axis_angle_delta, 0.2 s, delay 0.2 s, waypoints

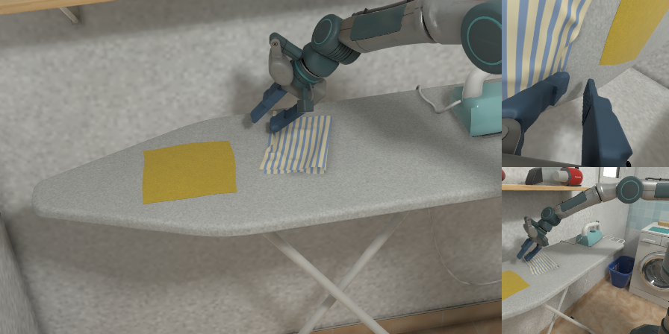R 559 -734 924, 60 -29 -75, 76 -8 64, 28. Camera 722 575 1749, -8 -81 -58, -99 15 -7

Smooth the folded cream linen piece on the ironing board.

position: -1.1 1.8 -0.5; rotation: 0.94 0.33 -0.08 6.3
